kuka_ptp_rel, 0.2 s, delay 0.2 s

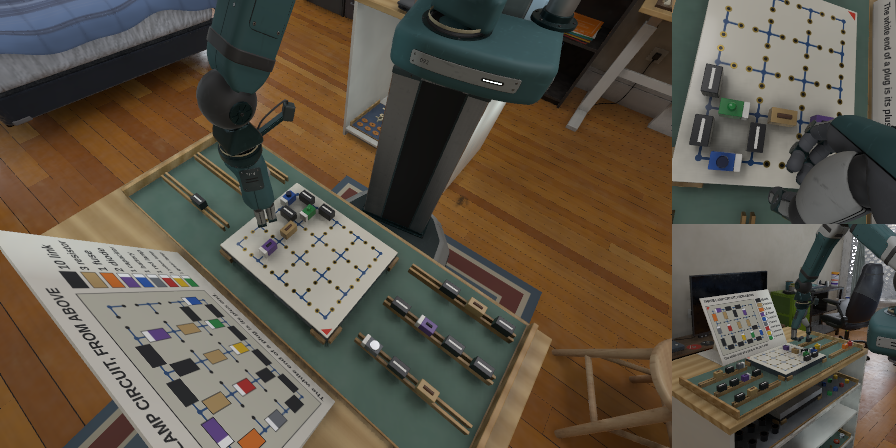R joints 26 48 101 31 -67, 465 -223 99, -46 -40 -80, 59 53 -60, 8, tips 16 50 120, 23 72 99, 5 75 105. Torso joints 716. Base. Camera 785 68 599, -53 -20 -83, -43 90 5

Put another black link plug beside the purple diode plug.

PTP_REL {A1 1.89, A2 1.63, A3 -3.76, A4 2.25, A5 5.35}
GRIP(8.1)
